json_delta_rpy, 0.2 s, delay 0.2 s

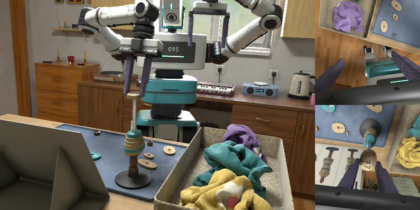R 602 -176 315, 28 -13 -95, 43 90 0, 43. L 280 120 454, 0 0 -100, 0 -100 0, 128. Base. Camera 1514 -179 514, -96 8 -25, 7 100 4

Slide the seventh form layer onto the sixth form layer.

{"right": {"position": {"x": 0.0, "y": 0.2, "z": -3.5}, "grip": 0.27}}
